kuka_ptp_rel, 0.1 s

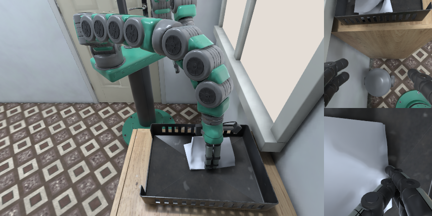R joints 42 24 -26 3 3 26 50, 834 -308 826, 20 -17 -97, 73 -63 26, 0, tips 0 25 141, 12 19 156, -12 19 157. L joints -30 6 -2 27 8 8 66, 584 -113 980, 42 -25 -87, -73 -66 -17, 92, tips 0 55 145, 12 -54 146, -12 -54 146. Camera 963 -591 1326, -57 46 -68, 68 73 -7

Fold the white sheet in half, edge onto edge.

R: PTP_REL {A1 0.18, A2 -0.18, A3 0.01, A4 -0.05, A5 0.45, A6 0.17, A7 -0.26}
R: SET_middle({middle_x 0.0, middle_y -1.4, middle_z -0.5})
